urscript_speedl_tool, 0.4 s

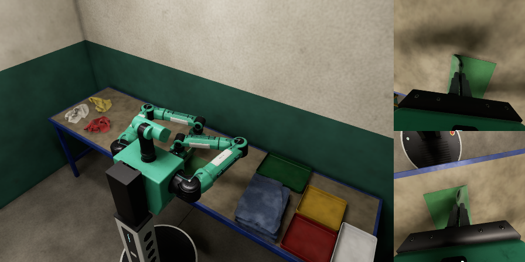R -134 1317 1305, -14 98 11, -81 -18 56, 4. L -12 1316 1481, -15 98 10, 81 18 -56, 4. Base. Camera 1470, 0 63 78, 100 0 0

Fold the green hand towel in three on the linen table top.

speedl(in_tool([-0.001, -0.067, 0.034, -0.19, 0.01, 0.00]), a=5) # right
rq_move(251) # right
speedl(in_tool([0.000, 0.066, 0.035, 0.20, 0.01, -0.01]), a=5) # left
rq_move(255) # left
set_base([0.000, 0.000, 0.000])
